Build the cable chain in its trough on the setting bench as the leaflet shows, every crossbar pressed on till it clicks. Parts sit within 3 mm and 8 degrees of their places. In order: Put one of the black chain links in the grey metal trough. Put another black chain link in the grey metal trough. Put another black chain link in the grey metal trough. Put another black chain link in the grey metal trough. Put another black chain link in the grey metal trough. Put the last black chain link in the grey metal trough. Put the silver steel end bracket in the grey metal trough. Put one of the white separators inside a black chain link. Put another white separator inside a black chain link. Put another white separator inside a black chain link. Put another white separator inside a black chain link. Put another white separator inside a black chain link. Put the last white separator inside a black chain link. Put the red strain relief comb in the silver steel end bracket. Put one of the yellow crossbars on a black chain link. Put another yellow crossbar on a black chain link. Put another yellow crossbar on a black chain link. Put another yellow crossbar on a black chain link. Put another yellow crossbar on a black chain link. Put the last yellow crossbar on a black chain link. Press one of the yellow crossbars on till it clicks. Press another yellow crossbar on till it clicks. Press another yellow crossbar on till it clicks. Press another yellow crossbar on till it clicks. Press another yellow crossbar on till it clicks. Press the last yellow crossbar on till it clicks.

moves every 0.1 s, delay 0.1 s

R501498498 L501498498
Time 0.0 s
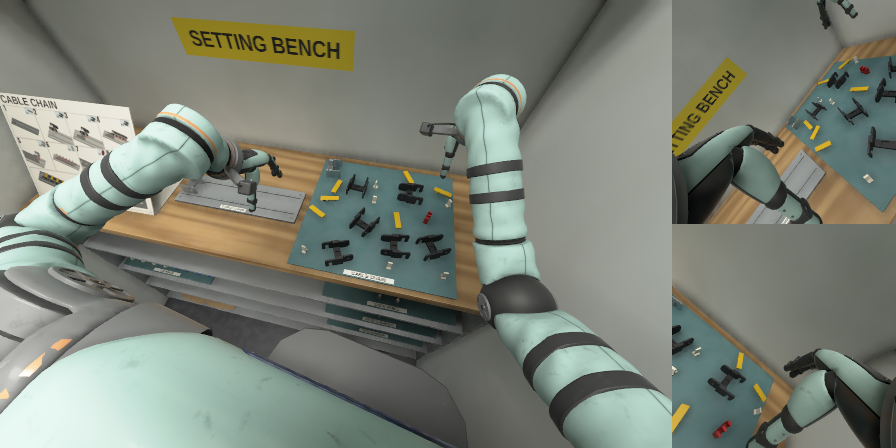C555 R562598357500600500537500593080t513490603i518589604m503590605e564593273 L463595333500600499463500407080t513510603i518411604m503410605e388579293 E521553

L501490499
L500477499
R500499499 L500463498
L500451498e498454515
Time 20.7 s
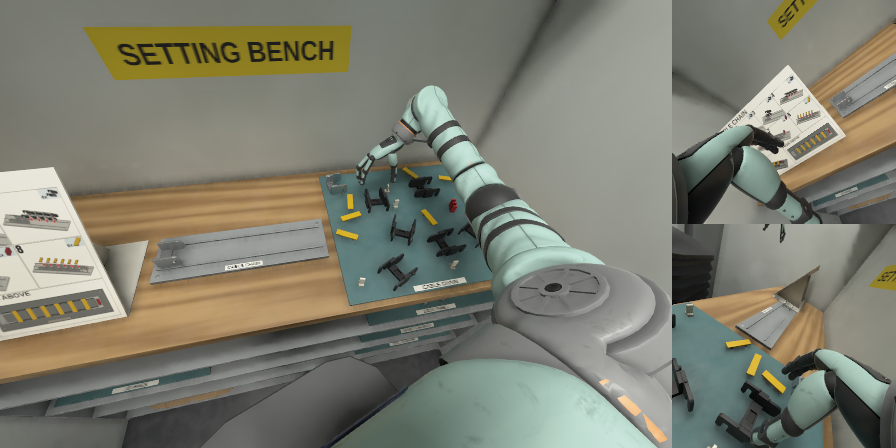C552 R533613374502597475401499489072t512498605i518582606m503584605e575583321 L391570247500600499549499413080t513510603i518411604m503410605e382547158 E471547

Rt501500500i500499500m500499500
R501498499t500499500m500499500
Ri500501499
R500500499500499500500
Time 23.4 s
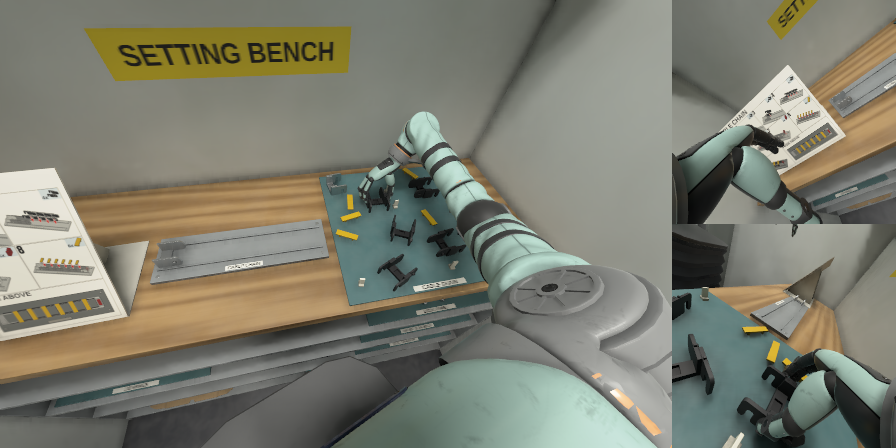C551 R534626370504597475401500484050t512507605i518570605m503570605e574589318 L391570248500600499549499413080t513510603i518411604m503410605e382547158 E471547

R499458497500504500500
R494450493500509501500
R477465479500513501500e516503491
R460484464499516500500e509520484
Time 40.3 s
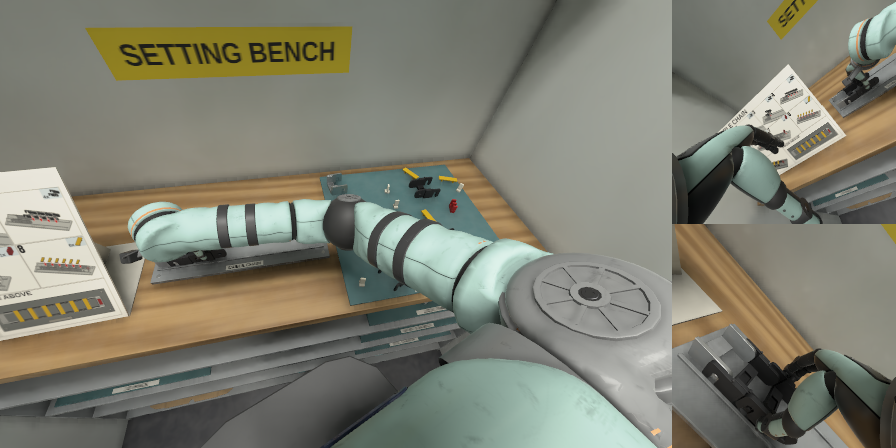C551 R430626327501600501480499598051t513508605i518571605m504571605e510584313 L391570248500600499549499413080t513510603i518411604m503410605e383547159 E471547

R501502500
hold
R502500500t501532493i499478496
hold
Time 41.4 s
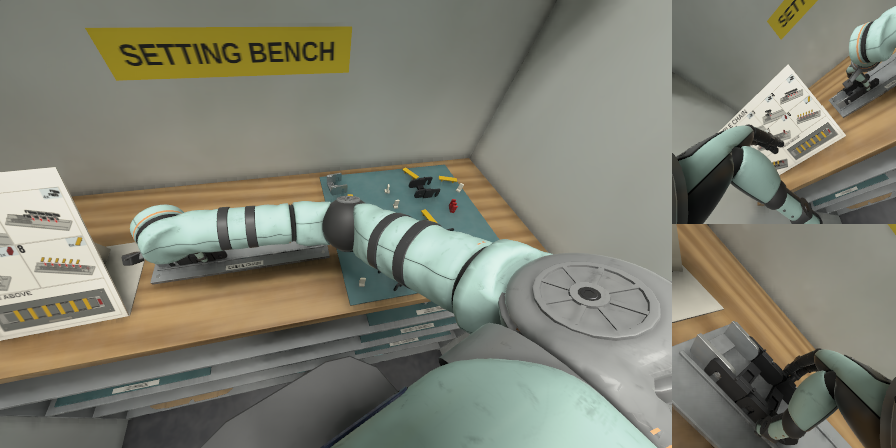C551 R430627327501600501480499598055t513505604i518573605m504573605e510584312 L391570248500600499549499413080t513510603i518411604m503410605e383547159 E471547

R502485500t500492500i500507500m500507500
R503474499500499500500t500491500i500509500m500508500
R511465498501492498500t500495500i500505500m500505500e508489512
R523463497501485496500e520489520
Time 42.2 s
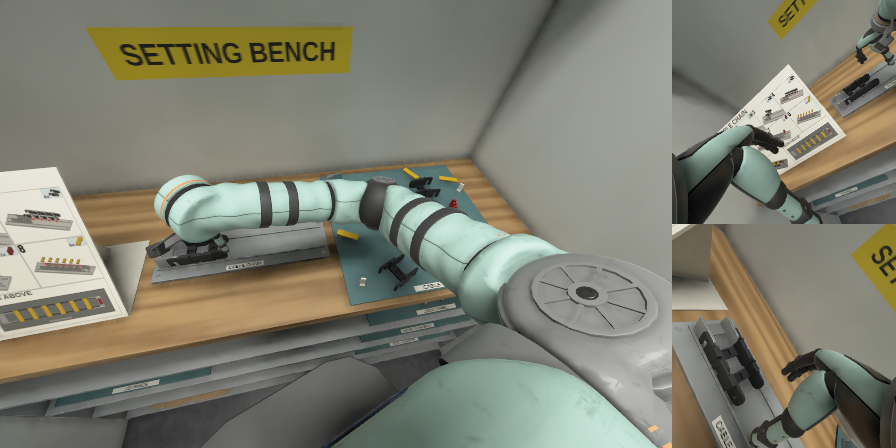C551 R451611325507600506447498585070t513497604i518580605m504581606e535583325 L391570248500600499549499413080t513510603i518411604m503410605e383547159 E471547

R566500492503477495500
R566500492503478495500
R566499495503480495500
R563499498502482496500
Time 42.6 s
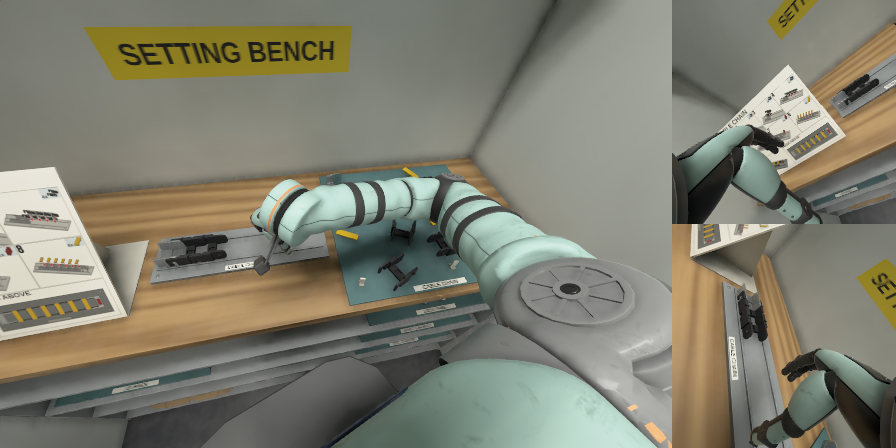C551 R480611322510598515421498562070t513498604i518580605m504581606e568580325 L391570247500600499549499413080t513510603i518411604m503410605e382547158 E471547

R545500500501488497500
R526500501501494498500
R516500502500497499500
R514499502500497499500
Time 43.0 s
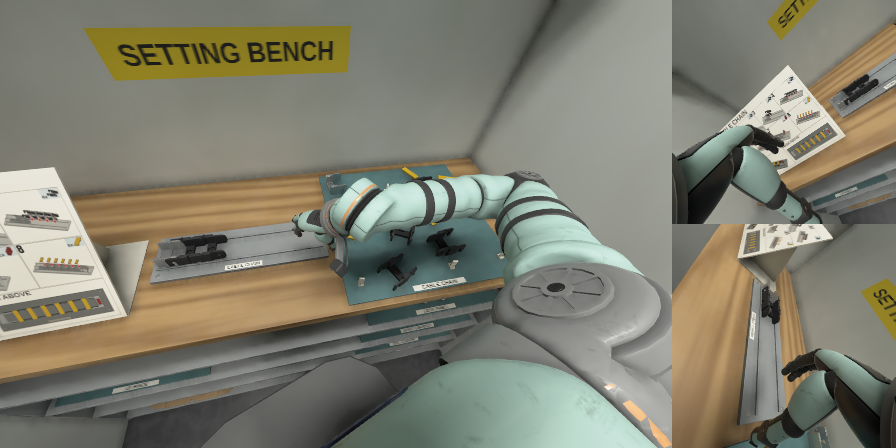C551 R496611322510598519413499549070t513498604i518580605m504581606e585574321 L391570248500600499549499413080t513510603i518411604m503410605e382547159 E471547

R514499501501497499500e517497491
R512498499501497500500e513523482
R513498500500497500500e507556467
R511497501501496500500e486588449
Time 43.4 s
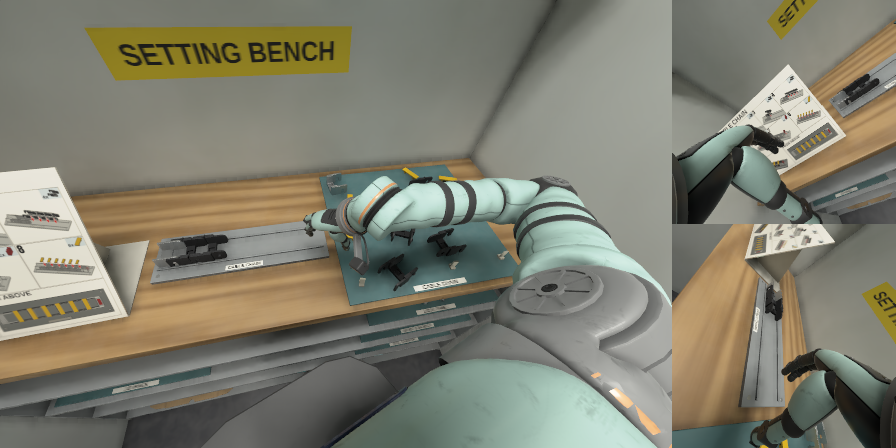C551 R502611323509598520410499544070t513498604i518580605m504581606e591585312 L391570248500600499549499413080t513510603i518411604m503410605e382547159 E471547

R515498504e464598433
R526502507501499499500e449585424
R533503508501498498500e463551441
R534502509502496497500e495515470
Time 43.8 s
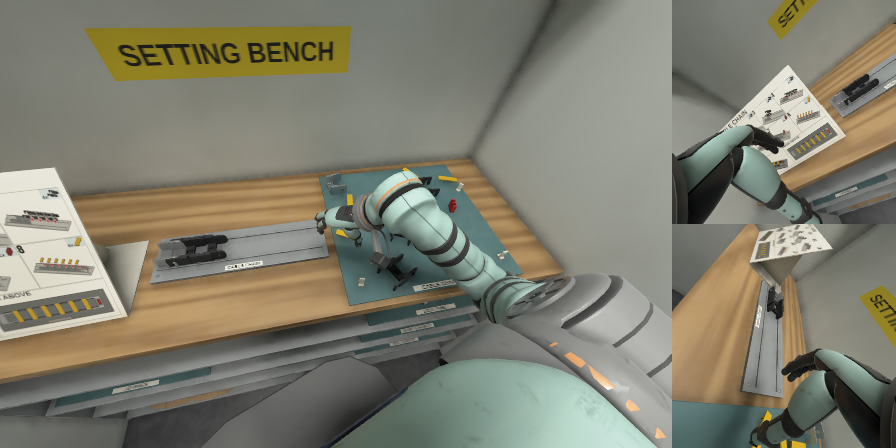C551 R508610325507598521408498540070t513498604i518580605m504581606e578615289 L391570248500600499549499413080t513510603i518411604m503410605e382547159 E471547

R536500511502496498500e517498486
R545499518501495499500e525494489
R554499525502495499500e525492490
R555499526502496499500e522491492
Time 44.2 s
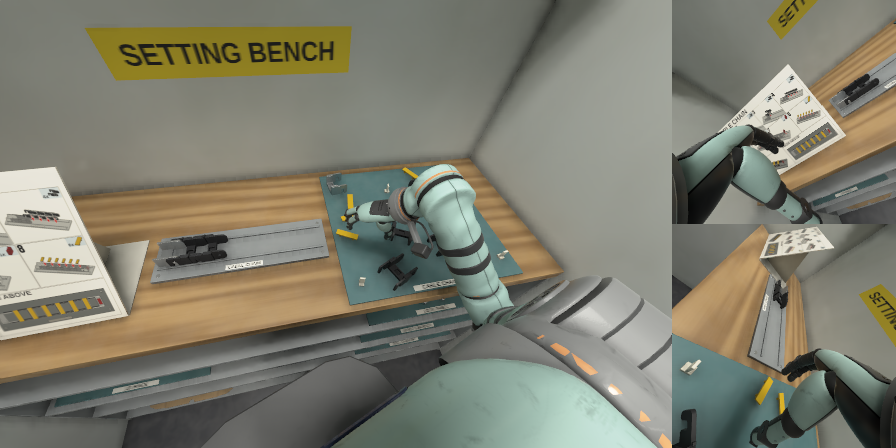C551 R528611332507597523405499532070t513498604i518580605m504581606e585617278 L391570248500600499549499413080t513510603i518411604m503410605e382547159 E471547

R549500523501497499500e517492496
R535503517e507497496
R521507510
R510505504501500499500
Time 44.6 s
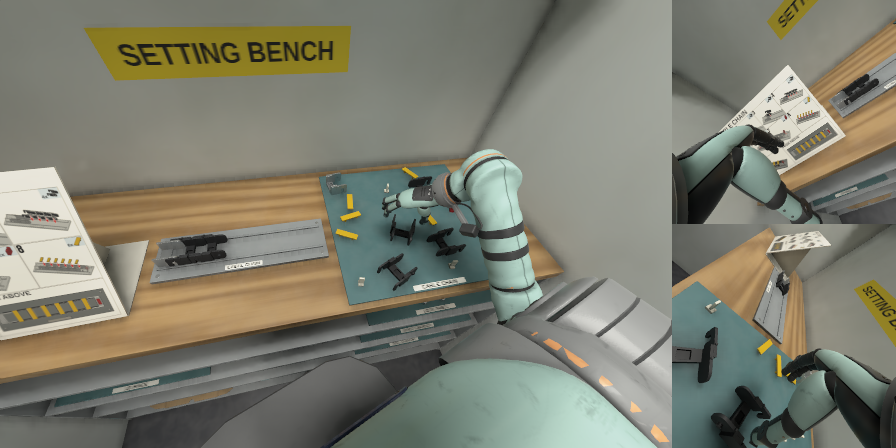C551 R547612341507597525404499529070t513498604i518580605m504581606e589615275 L391570248500600499549499413080t513510603i518411604m503410605e382547159 E471547

hold
R500499500
hold
hold
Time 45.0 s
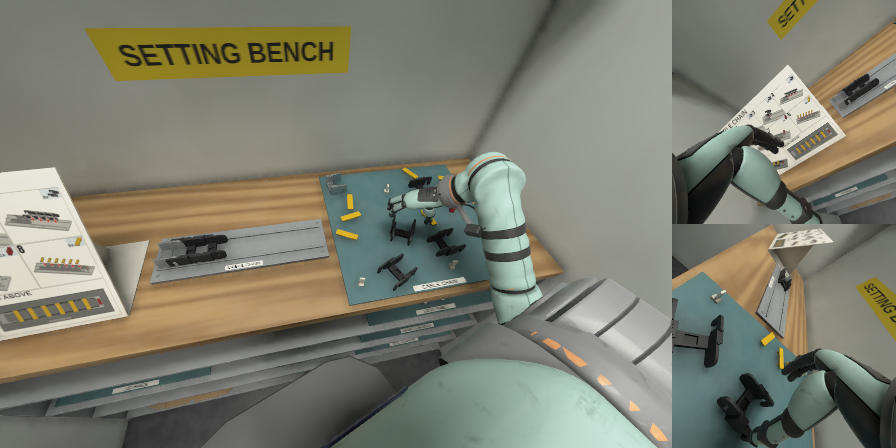C551 R548614342507596525404500528070t513498604i518580605m504581606e589616275 L391570248500600499549499413080t513510603i518411604m503410605e382547159 E471547

hold
hold
R500498499
hold
R500499499
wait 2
R501509502
R502519505
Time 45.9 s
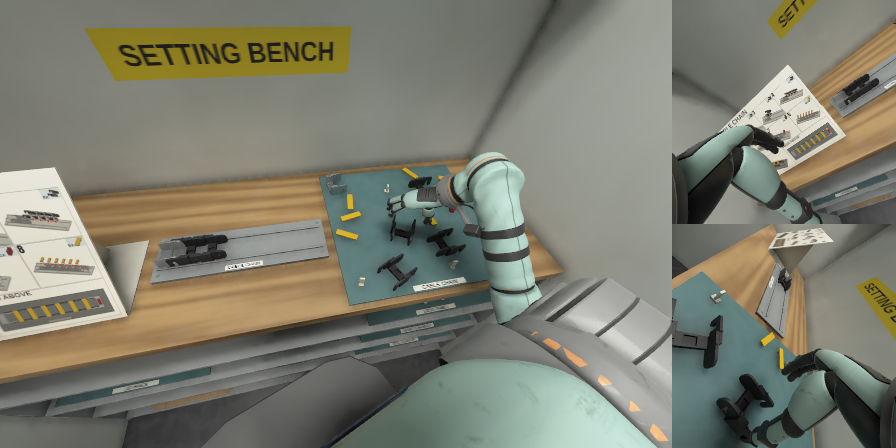C551 R548614342507596525404500528070t513498604i518580605m504581606e587617274 L391570248500600499549499413080t513510603i518411604m503410605e382547159 E471547

R502521505e483511493
R502520505e484510494
R502517504e487507495
R502513503e490504496
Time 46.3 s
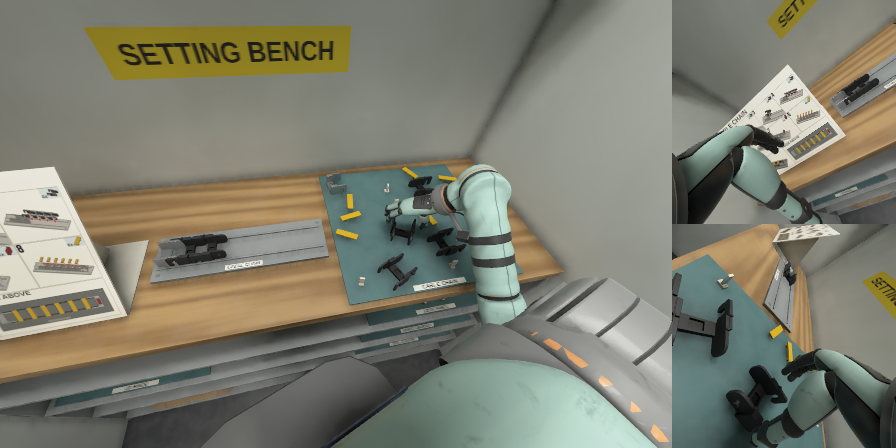C551 R549624345507597525404500528070t513498604i518580605m504581606e581621271 L391570248500600499549499413080t513510603i518411604m503410605e382547159 E471547

R501508502e493502497
R501504500500500500500e495502499
R501502500e497501500
hold
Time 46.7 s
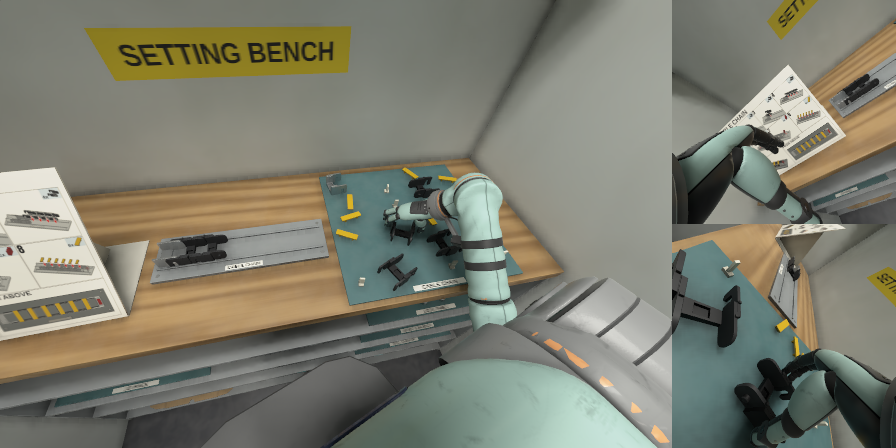C551 R549628346507597525404500528070t513498604i518580605m504581606e578622270 L391570248500600499549499413080t513510603i518411604m503410605e382547159 E471547

hold
hold
Rt500506500i500494500m500495500
Rt500512500i500489500m500489500
Rt500512500i500488500m500488500
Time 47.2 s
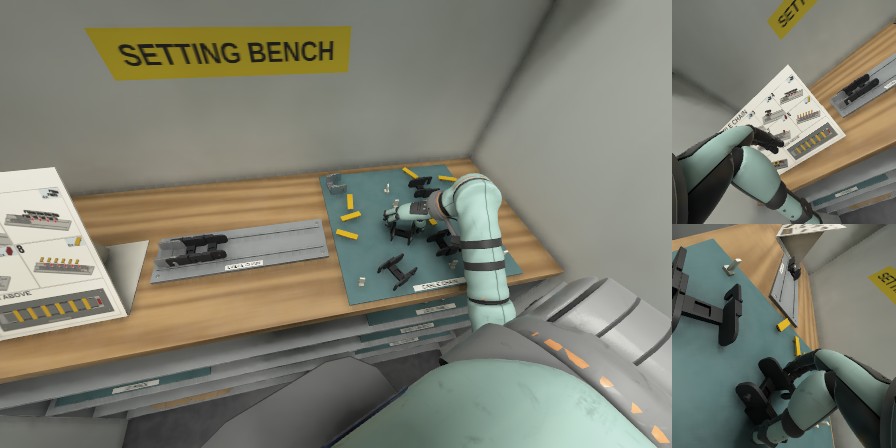C551 R549628346507597525404500528060t513503605i518575605m504576606e578622270 L391570248500600499549499413080t513510603i518411604m503410605e382547159 E471547

Rt500504500i500499500m500496500
Rt500509500i500495500
Rt501523498i500486499m500496499
Rt502534493i499477497m500490498
Rm500489498
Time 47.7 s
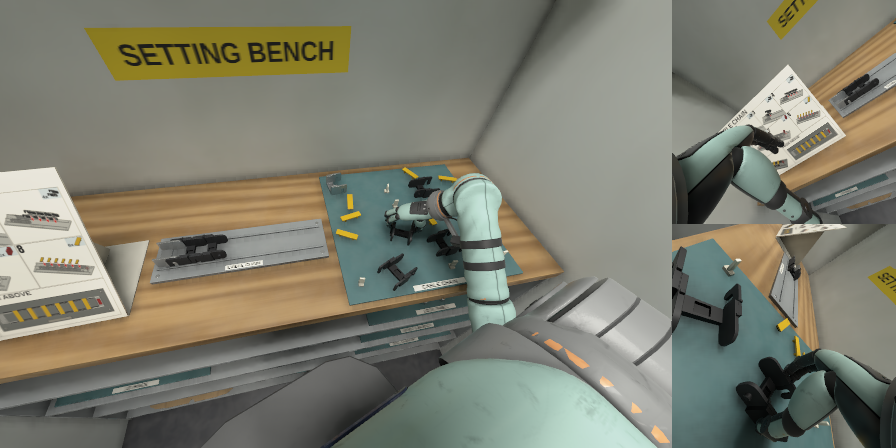C551 R549628346507597525404500528051t513508605i518572605m504573605e578622270 L391570248500600499549499413080t513510603i518411604m503410605e382547159 E471547

R501492499t503534491i499475495m500487497
R501481499
R499468499500496500500
R497455499500490500500e530476529
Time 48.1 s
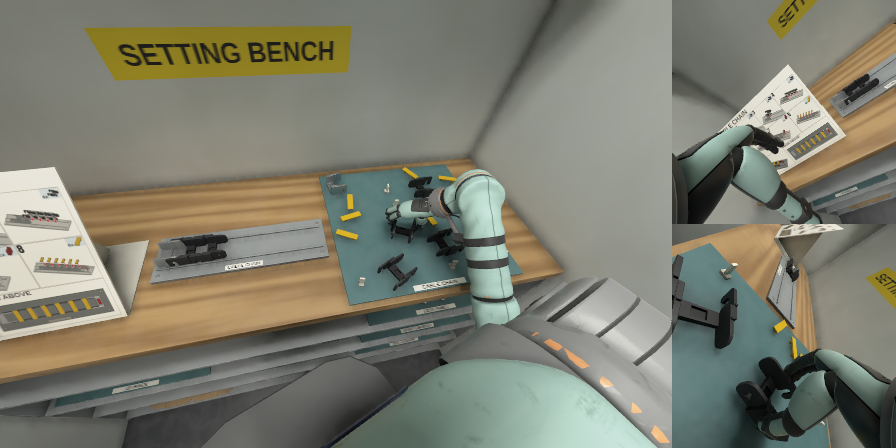C551 R549622346507597525404500528050t513508605i517571605m504572605e584618274 L391570248500600499549499413080t513510603i518411604m503410605e382547159 E471547

R484459497500484500500e522475534
R461475493500478500500e504483533
R445488491500473500500t502533492i500477496m500489498e487491534
R439494490499470501500t502531493i500478496e476494534
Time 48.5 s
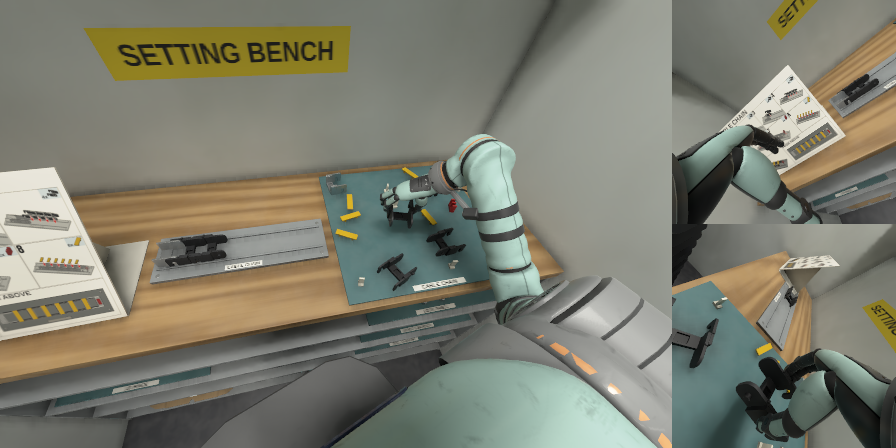C551 R540609344502596526400501505050t513508604i517571605m504572605e589611285 L391570248500600499549499413080t513510603i518411604m503410605e382547159 E471547

R438497490499468501500i500479497e470494534
R438498490500465501500t502530494m500490499e464493535
R439498489500464501500t502529494i499480497e458491534
R438498489500464501500e452489532
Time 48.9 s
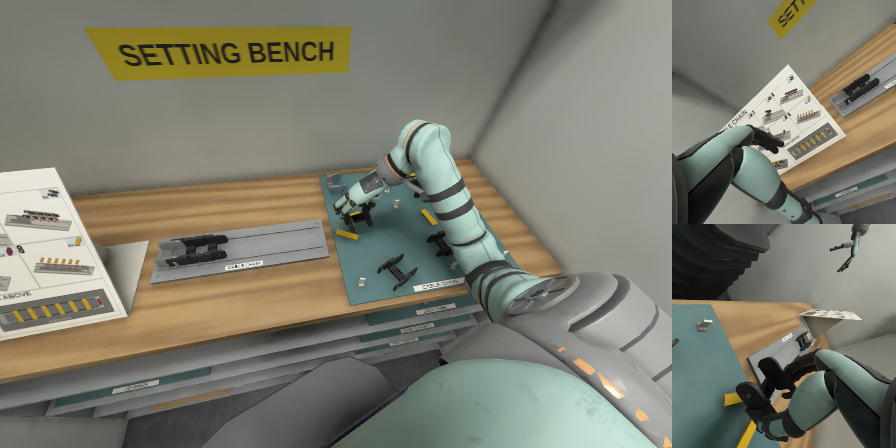C551 R513608340490597524409501458051t513508605i518571605m504572605e577608301 L391570248500600499549499413080t513510603i518411604m503410605e382547159 E471547

R438498490500464501500e447486529
R438498490500464501500e443483526
R437498490500464501500e439479521
R437498490500465501500e437473518
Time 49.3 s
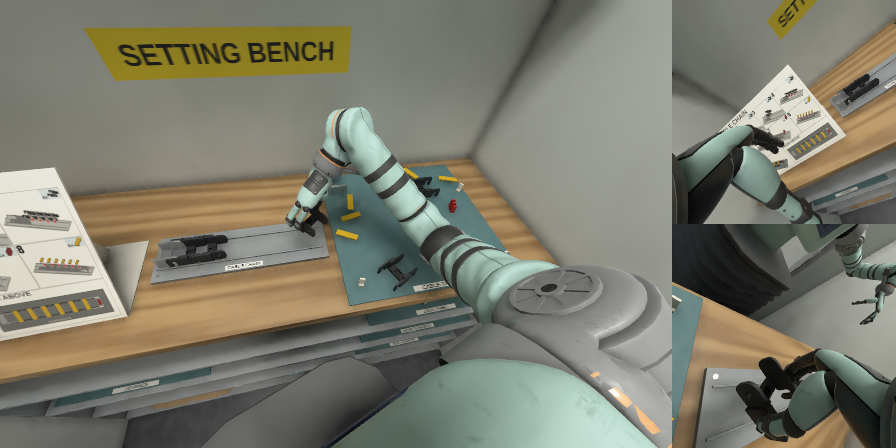C551 R481608335479597513451500413051t513508605i517571605m503572605e547599316 L391570248500600499549499413080t513510603i518411604m503410605e382547159 E471547

R437498490501467501500e436467513
R438498489501470501500e434460506
R443501490501473501500e434460496
R452509491501477502500e439463488
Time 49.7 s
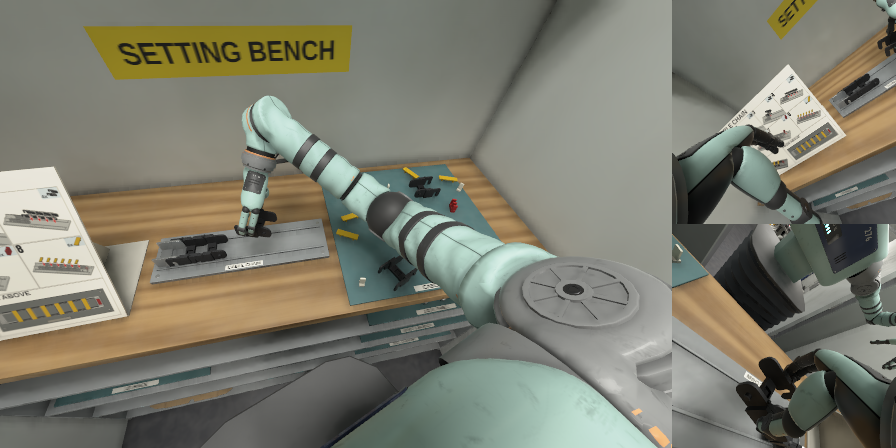C551 R457609332476597502492500400051t513508605i517571605m503572605e526586320 L391570247500600499549499413080t513510603i518411604m503410605e382547158 E471547

R468516493501484502500e455472488
R487519496501490501500e476487490
R499515499501495501500e490498494
R502506500
